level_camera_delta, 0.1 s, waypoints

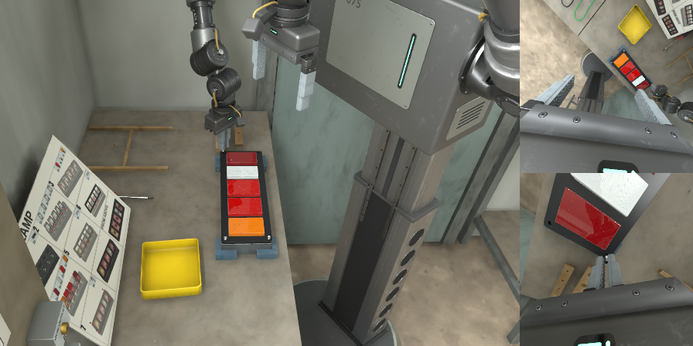R -59 881 1124, 0 100 0, -65 0 -76, 8. L 60 426 713, 0 100 0, -61 0 79, 110. Base. Camera 967, 4 66 75, 100 -6 0

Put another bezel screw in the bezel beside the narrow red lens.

R501503499500500500492 L500501499 B500500500
